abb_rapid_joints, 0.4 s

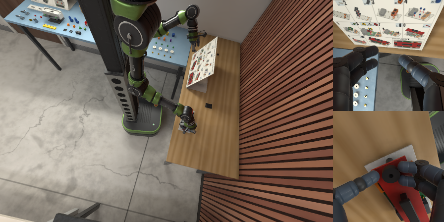R joints 17 -11 88 -14 -40 -158, 411 -336 43, -3 1 -100, -86 51 4, 26, tips 0 -22 129, 12 21 131, -12 21 131. L joints 0 -14 142 31 -109 86, 404 187 352, 43 16 -89, -14 -96 -24, 32, tips 0 25 146, 12 -24 147, -12 -24 147. Torso joints 838. Base. Camera 168 -653 1069, 7 40 -91, 99 7 11
T_ROB_R: MoveAbsJ [16.5,-11.2,87.9,-13.8,-40.5,-158.3], vmax, fine, tool0;
T_ROB_R: g_MoveTo 25.7;
T_ROB_R: Set_thumb [0.0,-21.7,129.4];
T_ROB_R: Set_index [11.5,21.3,130.8];
T_ROB_R: Set_middle [-11.5,21.0,130.6];
T_ROB_L: MoveAbsJ [-0.5,-14.4,142.3,31.3,-108.9,86.2], vmax, fine, tool0;
T_ROB_L: g_MoveTo 32.3;
T_ROB_L: Set_thumb [0.0,25.2,145.5];
T_ROB_L: Set_index [11.5,-24.1,146.8];
T_ROB_L: Set_middle [-11.5,-24.4,146.8];
Set_torso [837.6];
Set_base [0.0,0.0,0.0];

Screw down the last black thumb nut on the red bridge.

T_ROB_R: MoveAbsJ [16.6,-11.1,87.7,-13.6,-40.6,-158.0], vmax, fine, tool0;
T_ROB_R: g_MoveTo 0.3;
T_ROB_R: Set_thumb [0.0,-3.0,119.5];
T_ROB_R: Set_index [11.5,6.3,124.4];
T_ROB_R: Set_middle [-11.5,6.1,124.2];
T_ROB_L: g_MoveTo 32.1;
T_ROB_L: Set_thumb [0.0,25.4,145.6];
T_ROB_L: Set_index [11.5,-24.8,146.1];
T_ROB_L: Set_middle [-11.5,-24.8,146.0];
Set_base [-0.1,0.1,0.0];
